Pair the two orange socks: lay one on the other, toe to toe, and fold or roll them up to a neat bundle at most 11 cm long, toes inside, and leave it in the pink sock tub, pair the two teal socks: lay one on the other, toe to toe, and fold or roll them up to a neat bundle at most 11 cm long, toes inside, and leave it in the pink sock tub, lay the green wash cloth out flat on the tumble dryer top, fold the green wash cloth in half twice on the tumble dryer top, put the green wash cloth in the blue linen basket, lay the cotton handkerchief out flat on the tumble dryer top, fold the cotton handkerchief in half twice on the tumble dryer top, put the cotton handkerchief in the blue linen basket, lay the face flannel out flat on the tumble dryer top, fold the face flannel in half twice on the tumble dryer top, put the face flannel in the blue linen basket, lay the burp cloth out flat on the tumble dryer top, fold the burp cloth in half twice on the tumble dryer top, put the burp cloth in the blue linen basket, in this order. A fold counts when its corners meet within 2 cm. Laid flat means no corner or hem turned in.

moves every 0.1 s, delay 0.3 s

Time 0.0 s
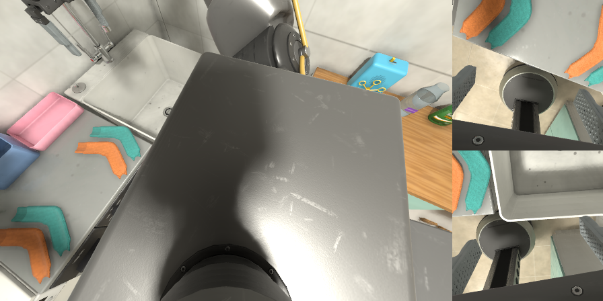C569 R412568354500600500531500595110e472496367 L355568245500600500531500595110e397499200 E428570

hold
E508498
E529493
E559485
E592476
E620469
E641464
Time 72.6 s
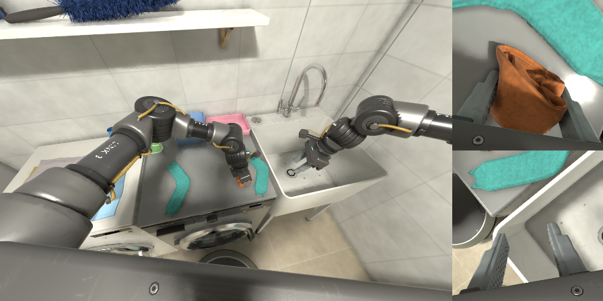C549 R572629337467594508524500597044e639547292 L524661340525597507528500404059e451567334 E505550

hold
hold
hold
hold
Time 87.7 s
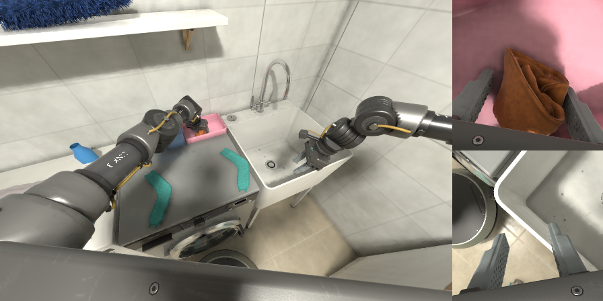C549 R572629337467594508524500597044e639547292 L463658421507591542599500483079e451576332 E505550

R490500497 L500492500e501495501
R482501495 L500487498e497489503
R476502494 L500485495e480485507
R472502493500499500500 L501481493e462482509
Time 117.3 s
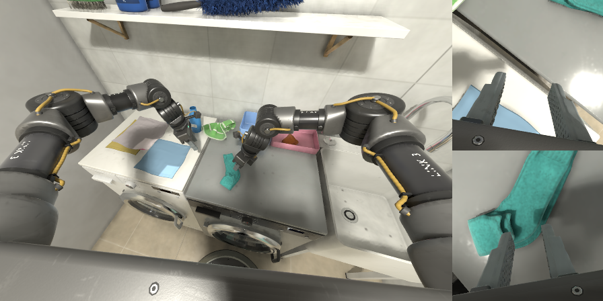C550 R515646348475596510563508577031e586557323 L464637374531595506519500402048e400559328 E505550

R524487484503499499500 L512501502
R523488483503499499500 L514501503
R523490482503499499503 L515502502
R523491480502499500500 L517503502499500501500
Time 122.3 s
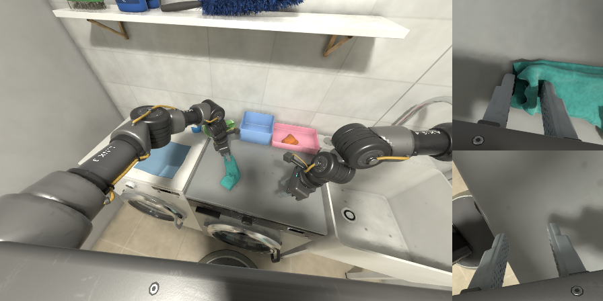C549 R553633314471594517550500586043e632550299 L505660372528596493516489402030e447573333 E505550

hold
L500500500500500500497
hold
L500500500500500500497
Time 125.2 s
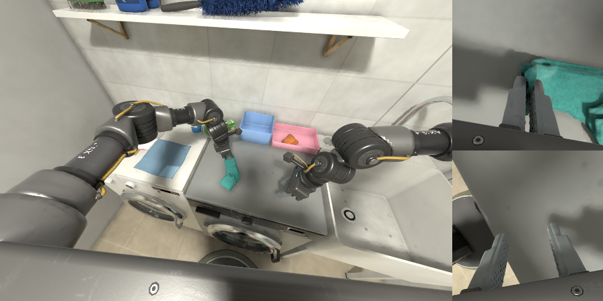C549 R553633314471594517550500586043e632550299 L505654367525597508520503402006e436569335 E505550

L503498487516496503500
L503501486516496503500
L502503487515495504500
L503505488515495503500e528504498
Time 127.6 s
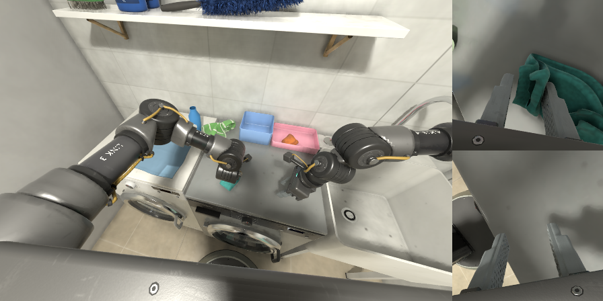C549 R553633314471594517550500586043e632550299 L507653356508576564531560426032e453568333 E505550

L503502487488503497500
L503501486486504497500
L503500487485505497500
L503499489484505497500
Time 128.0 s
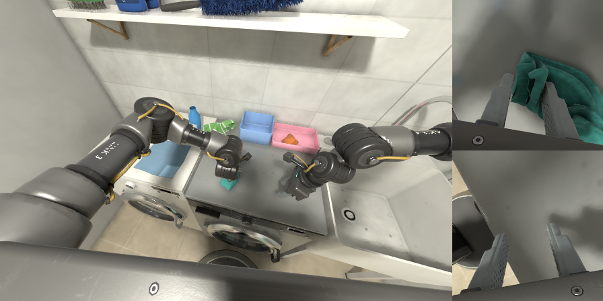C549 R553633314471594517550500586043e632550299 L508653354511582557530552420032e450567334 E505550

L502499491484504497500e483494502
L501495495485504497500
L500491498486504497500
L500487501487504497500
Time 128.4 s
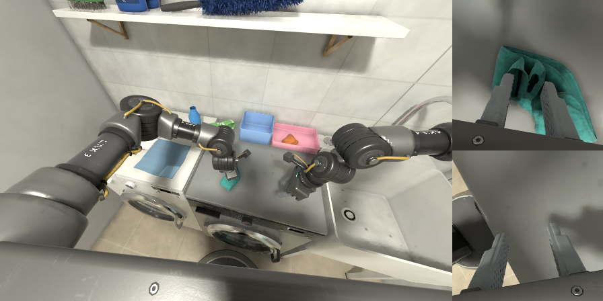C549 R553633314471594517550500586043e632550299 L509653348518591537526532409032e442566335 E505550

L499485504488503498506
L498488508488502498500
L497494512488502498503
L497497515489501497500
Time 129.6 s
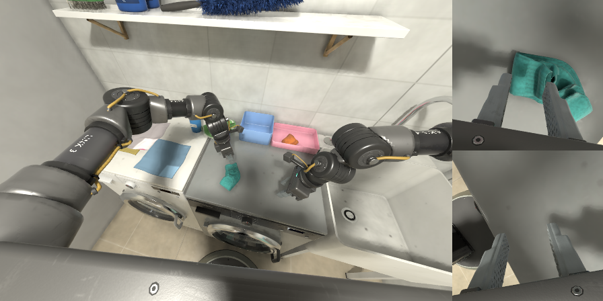C549 R553633314471594517550500586043e632550299 L507646359528596493519487403036e436561336 E505550

L500500500500500500497
hold
hold
L500502500499500500500
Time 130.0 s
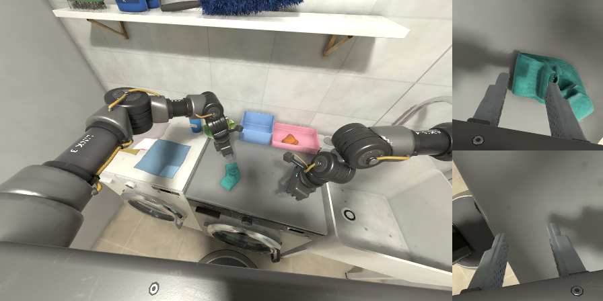C549 R553633314471594517550500586043e632550299 L507646360528596492519486403041e437561336 E505550

L500506500
L500511499498499499500
L501515500497498499500
L500518500497498499503
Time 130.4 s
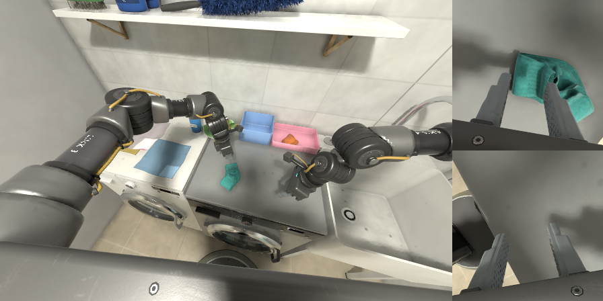C549 R553633314471594517550500586043e632550299 L507647360528596492519486403038e437561336 E505550

L500518500
L500518500499500500500
L500517500
L500513499500500500496
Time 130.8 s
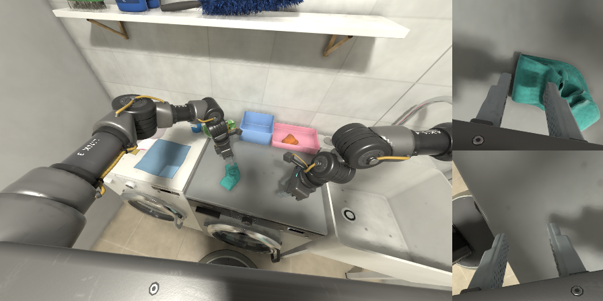C549 R553633314471594517550500586043e632550299 L507653359529595489521482404038e439565335 E505550

L500508500
hold
hold
hold
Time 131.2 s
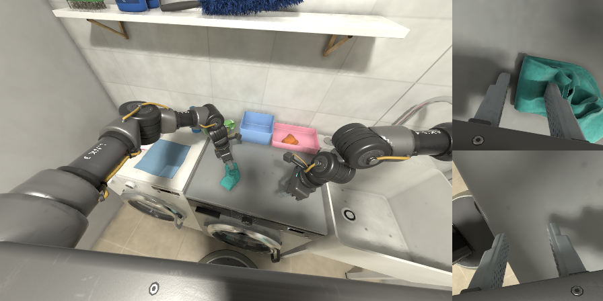C549 R553633314471594517550500586043e632550299 L507659359529595488521481404037e440570334 E505550

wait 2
L500501499500500500497
L500501498
L501501497
L501500497500500500497
L501500497
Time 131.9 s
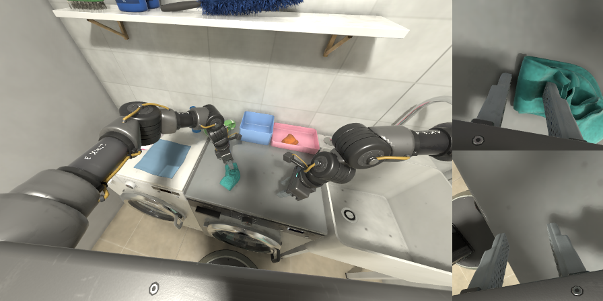C549 R553633314471594517550500586043e632550299 L507660360529595488521482404037e440570334 E505550

L500500497500500500497
L501500497
L501500497500500500497e499497500
hold
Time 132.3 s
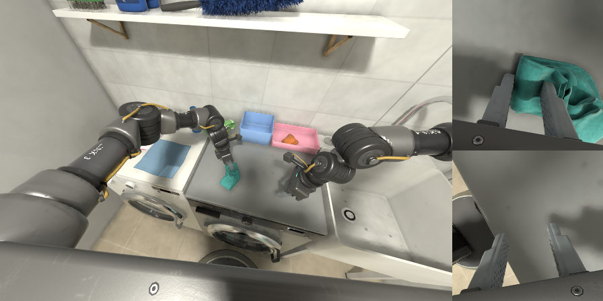C549 R553633314471594517550500586043e632550299 L508660358529595488521482404031e440570334 E505550

L500500498500500500497
L501500497
L501500497500500500497
hold
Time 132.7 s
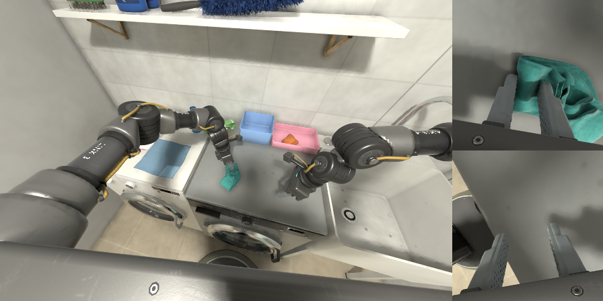C549 R553633314471594517550500586043e632550299 L508660357530595488521482404025e440570335 E505550

L500500500500500500497
hold
L500500500500500500497
hold
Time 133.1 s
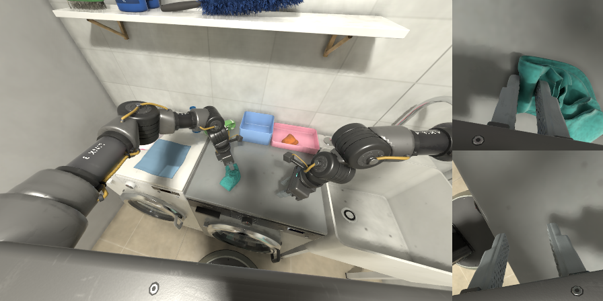C549 R553633314471594517550500586043e632550299 L508660356530595488521482404019e439570335 E505550

L499501500500500500497
hold
L500500499500500500497
hold
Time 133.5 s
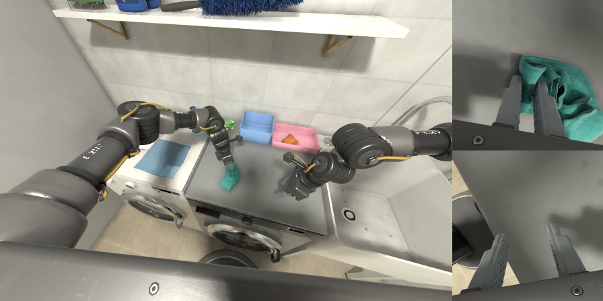C549 R553633314471594517550500586043e632550299 L508659356530595488521482404014e439570335 E505550

L500501500500500500497
hold
hold
hold
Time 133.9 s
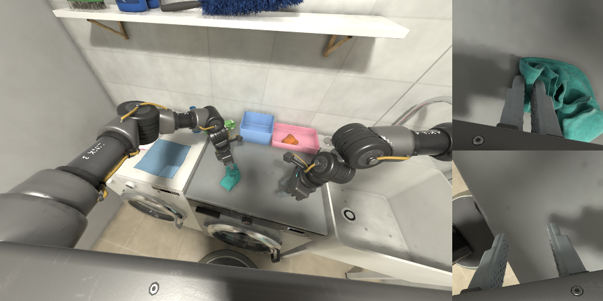C549 R553633314471594517550500586043e632550299 L508659356530595488521482404009e439570335 E505550

L500500500
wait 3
L500498499501500500500
L501495499503501501500
L501491497507502501500
L501488495509503502500
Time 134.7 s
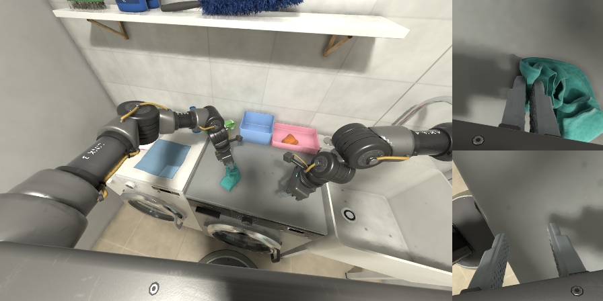C549 R553633314471594517550500586043e632550299 L508659356530595488521482404007e439570335 E505550

L500485493510503502500
L500485492511504502500
L500487492512507501500
L500489492512511501500
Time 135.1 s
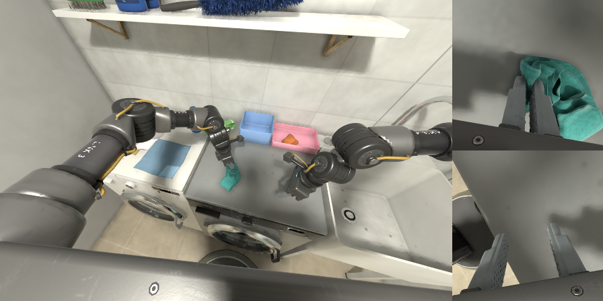C550 R553633314471594517550500586043e632550299 L508656355528596496519490402007e437567335 E505550

L500490491512512500500
L499490490512512500500
L498492490512513500500e493489501
L498494490512513500500e495493500
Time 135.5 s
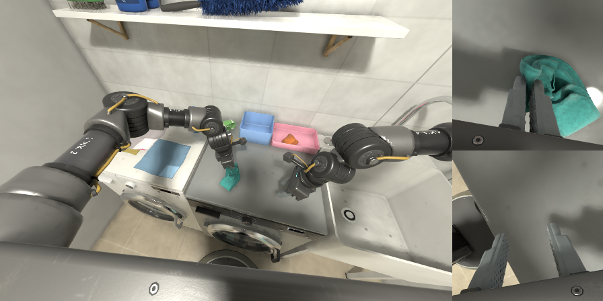C549 R553633314471594517550500586043e632550299 L508650352526596509509507401007e434563336 E505550

L498497489512513500500e492498500
L497499489512513498500e488503498
L495501489511513497500
R499500500 L494501488510513497500
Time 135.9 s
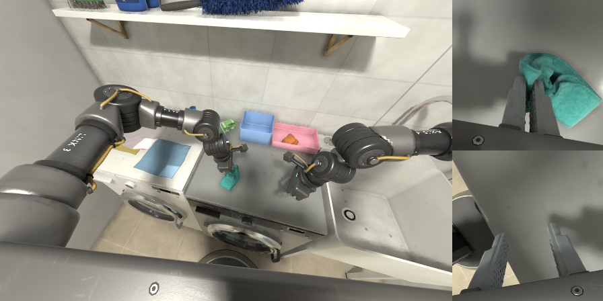C549 R553633314471594517550500586043e632550299 L508647348529593521491525404007e431559336 E505550

L494501488510513496500
L494503489511513496500
L493505489510513496500
L493506489509512495500
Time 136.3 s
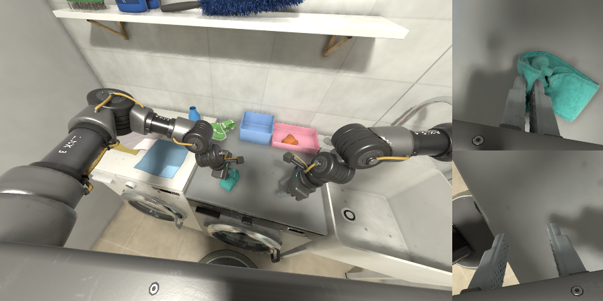C549 R553633314471594517550500586043e632550299 L506647343536588530474541412006e424562335 E505550

L492508489508510495500
L492510489508509495500
L492509490507508496500
L492509490505508496500
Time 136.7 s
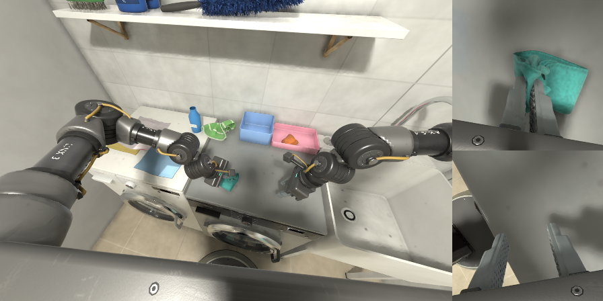C549 R553633314471594517550500586043e631550299 L503649338547581535462554425006e413569331 E505550

L494506492503506497500
L496503494502503498500
L498501497
L500500499501501499500
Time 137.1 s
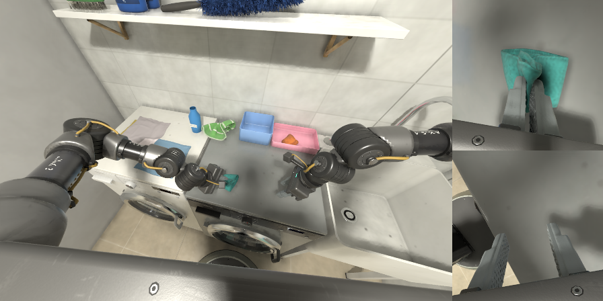C549 R553633314471594517550500586043e632550299 L500653334556575536457563436006e401579325 E505550

hold
L500500500500500500500
hold
hold
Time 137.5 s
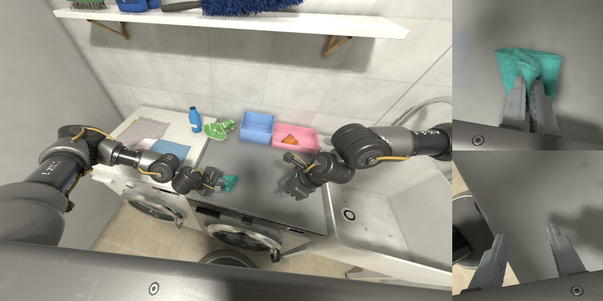C549 R553633314471594517550500586043e632550299 L499654333559573536456565438006e397581322 E505550

L500500499
L500500498
L501501497
L501501496
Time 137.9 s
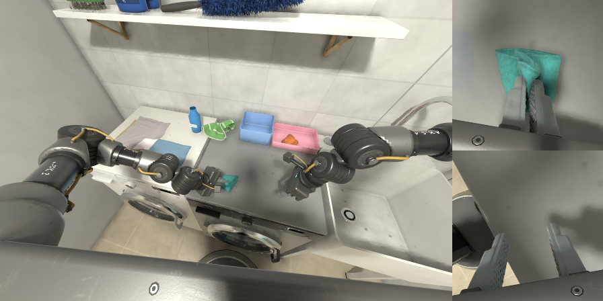C549 R553633314471594517550500586043e632550299 L499654333559573536456565438006e397581322 E505550

L501501496
L500501498500500500507
L501500499
L501499501500500500512
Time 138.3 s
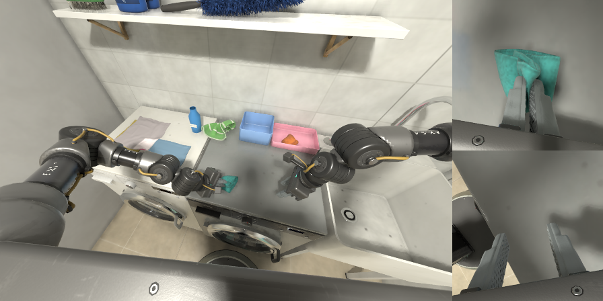C549 R553633314471594517550500586043e632550299 L499654331559573536456565438006e398582322 E505550

L501498501e502496503
L501498502500500500505e502494504
L501498502e502497502
L502498502500500500505e501499501
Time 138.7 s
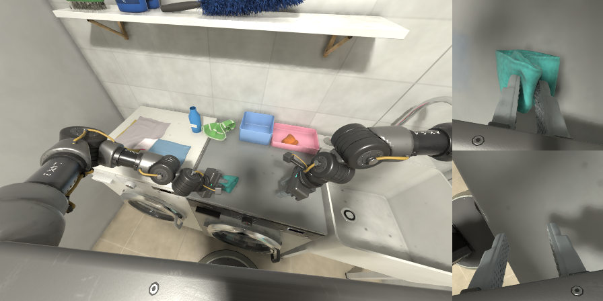C549 R553633314471594517550500586043e632550299 L500654331559573536456565438018e398582322 E505550

L502498501e502498502
L501497501
L500498500498501502500
L498500497496501504500
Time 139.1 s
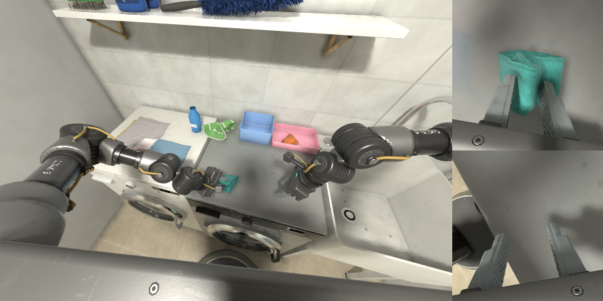C549 R553633314471594517550500586043e632550299 L500653332559573536457565438028e399581323 E505550

L496501494493501507500
L493501491490502510500
L492500491489502512500
L492500491488502513500
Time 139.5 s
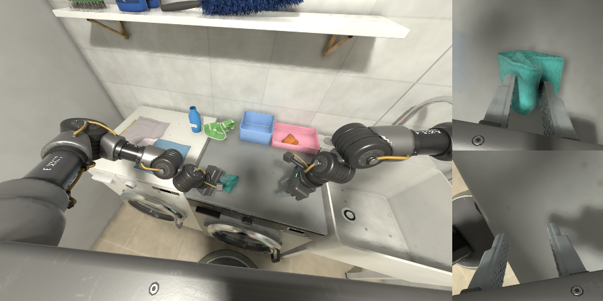C549 R553633314471594517550500586043e632550299 L500652331556576532454561436028e401577325 E505550

L492500491487501513500
L492499493487500513500
L493492496487499510500
L494484499487497508504
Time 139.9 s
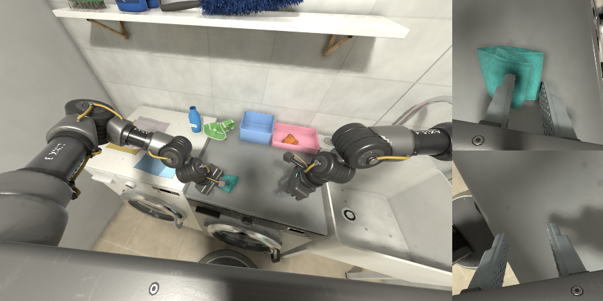C549 R553633314471594517550500586043e631550299 L497653327544588517443542429028e409567331 E505550

L493480502489494505500
L491481505490492503508e497478501
L487484509492491502500e490481498
L484486513494492501504e485487496
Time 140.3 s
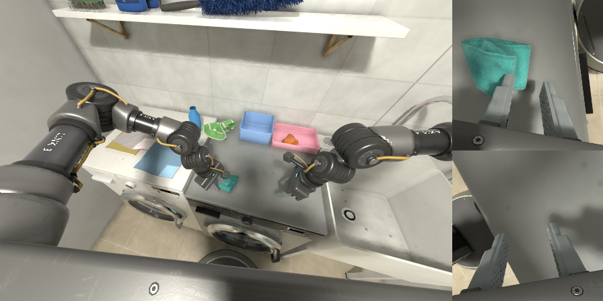C549 R553633314471594517550500586043e631550299 L494648326531595502441520422032e417557334 E505550

L482489514495493501500
L482490515495493501504
L482491515495493501500
L482492515496493500503
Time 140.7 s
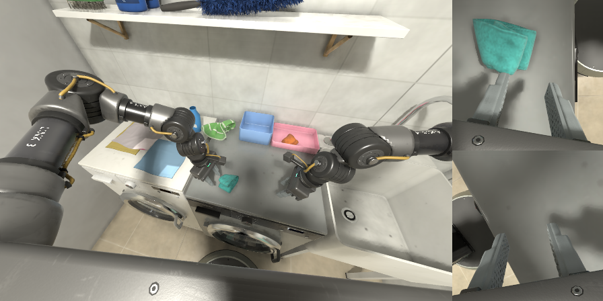C549 R553633314471594517550500586043e631550299 L488642330529596495451511413041e413549333 E505550

L482493516496493500500
L482494517496493501500
L482494517497493500500
L482495517498491500500
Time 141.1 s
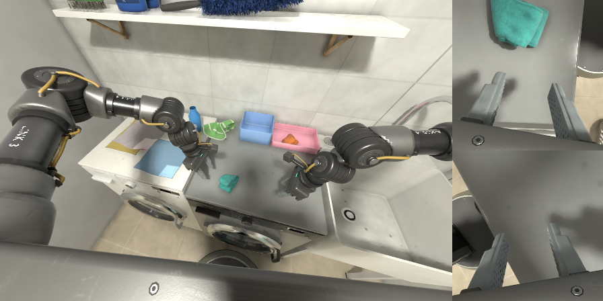C549 R553633314471594517550500586043e631550299 L480638337529595492460504408048e406547331 E505550

L482496517499490499500
L482497518500490499505
L482497519500491499500
L483497519500491499500
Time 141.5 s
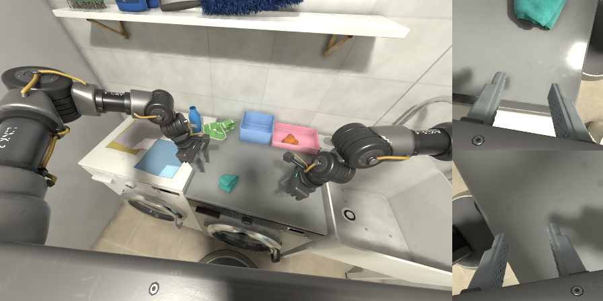C549 R553633314471594517550500586043e632550299 L473636344530595491472500404048e400546329 E505550

L484498520500490499497e491497495
L484499519500490499500
L484498519500491499500
L485499518500492500500
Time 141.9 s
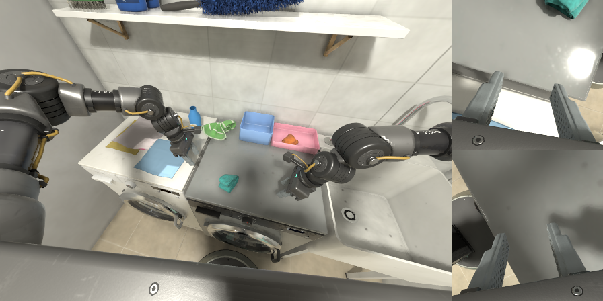C549 R553633314471594517550500586043e632550299 L466635352533594495485500401053e394546326 E505550

L489499514500494500500
L493500509500496500500
hold
L499500501
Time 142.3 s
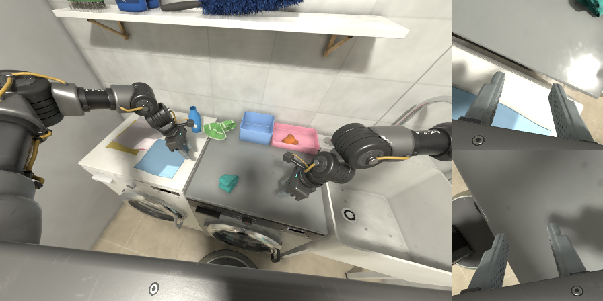C549 R553633314471594517550500586043e632550299 L459634360534594499498500400050e391545324 E505550

L500499500
hold
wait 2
R496500502500499500504
R490501504499498499512
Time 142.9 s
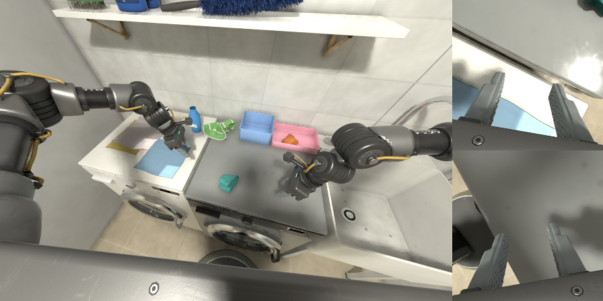C549 R553633314471594517550500586043e632550299 L458634361534594500500500400050e390546324 E505550

R482502507499498498500
R475503511499497497522e468495526
R470503512499497497500e463496527
R469503513499496497511e462498525
R469504512499496497500e460497523
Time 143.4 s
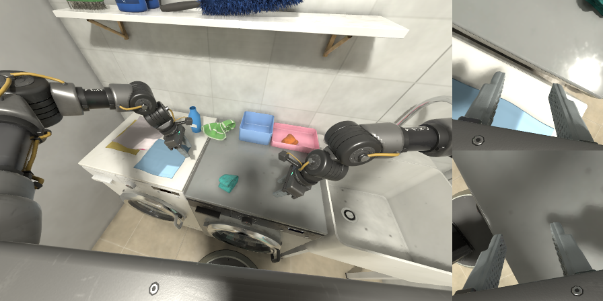C549 R549633316471595516548500587055e627550304 L458634361534594500500500400050e390546324 E505550

R469503513499496497512e459496521
R469505512498496496500e459500519
R469505512498495496516e460501516
R469507512498494496500
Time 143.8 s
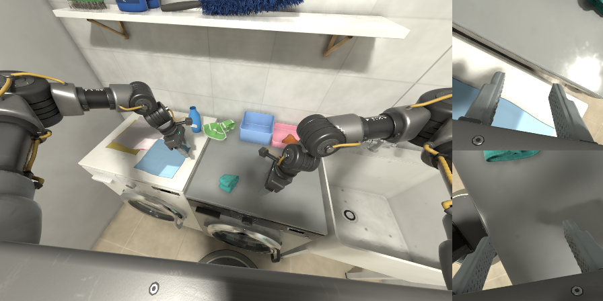C549 R536635321475596513544499590076e611548314 L458634361534594500500500400050e390546324 E505550

R470508512498494496507
R470508513499496496500
R471512512499497497500
R472515512
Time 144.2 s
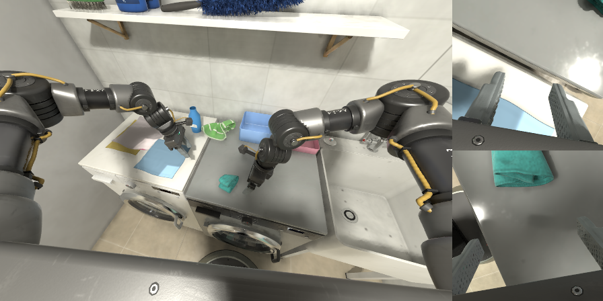C549 R523638326480598508537500593104e594549321 L458634361534594500500500400050e390546324 E505550

R474518511
R480523508
R486528505
R492531503e489520499
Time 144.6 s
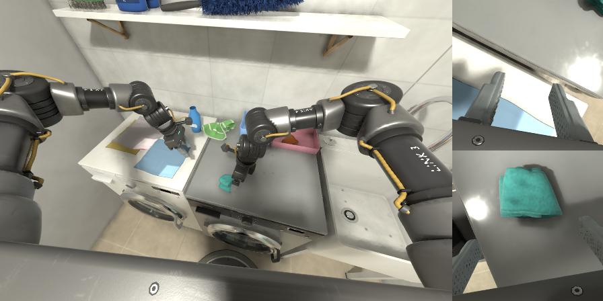C549 R511642331484599505532500595110e578552325 L458634361534594500500500400050e390546324 E505550

R497530501
R499523500
R500515500
R500507500
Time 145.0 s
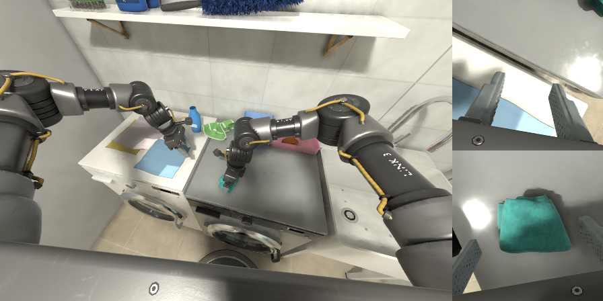C549 R504654334484599505532500595110e570560325 L458634361534594500500500400050e390546324 E505550

hold
hold
hold
R500500500500500500494
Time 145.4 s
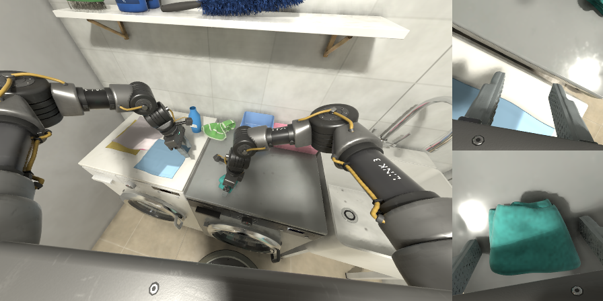C549 R503661334484599505532500595110e569566324 L458634361534594500500500400050e390546324 E505550

hold
hold
R500499500
R500499500500500500493
hold
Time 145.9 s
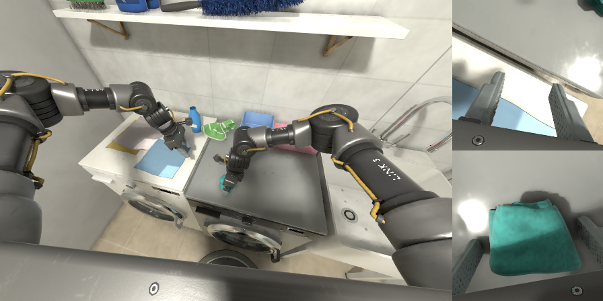C549 R503661334484599505532500595104e569566324 L458634361534594500500500400050e390546324 E505550

hold
hold
R500500500500500500492
hold
hold
